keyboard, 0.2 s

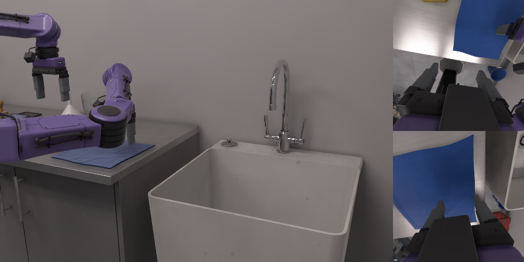R -260 395 1277, 0 100 -1, 90 0 -43, 70. L -464 239 1249, 0 100 0, 90 0 -43, 94. Camera 1362, 0 28 96, 100 1 0

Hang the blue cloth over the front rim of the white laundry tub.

R> a1 x5
